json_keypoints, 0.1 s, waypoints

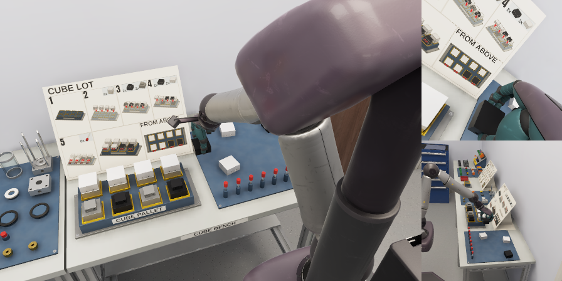R 561 139 913, 0 0 -100, 100 -4 0, 44, tips 15 17 124, 23 75 125, 6 76 125, -10 43 56, -22 42 51. Base. Camera -199 336 1602, 72 -22 -65, -31 -95 -2
{"arm": {"points": [560.1, 139.3, 1033.0, 528.6, 140.4, 912.9, 592.5, 138.0, 913.2], "thumb": [14.9, 16.6, 124.2], "index": [23.5, 75.5, 125.5], "middle": [6.3, 75.6, 125.1], "ring": [-9.9, 43.3, 55.8], "little": [-21.9, 42.0, 51.2]}, "base": [0.0, 0.0, 0.000]}

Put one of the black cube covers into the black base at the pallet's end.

{"arm": {"points": [481.9, 217.3, 1053.6, 457.5, 218.7, 933.5, 507.5, 215.4, 933.7], "thumb": [17.1, 47.6, 115.6], "index": [22.6, 58.7, 122.1], "middle": [5.3, 58.9, 120.1], "ring": [-10.0, 43.6, 55.6], "little": [-21.1, 41.0, 51.1]}, "base": [-0.1, -0.2, 0.000]}
